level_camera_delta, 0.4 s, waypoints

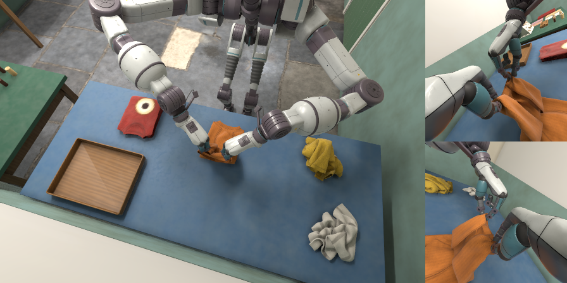R -58 870 351, 13 98 -15, 55 -20 -81, 0, tips 23 49 152, 24 71 154, 9 55 79. L 52 870 314, -23 97 -6, 87 23 44, 0, tips 22 -48 152, 25 -69 154, 9 -56 79. Base. Camera 1053, -2 92 40, 100 2 0

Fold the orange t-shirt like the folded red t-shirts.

R474516420508501497500t501520492i503481492m500500500 L472516420507499497500t502480493i504521491m500500500 B500500500
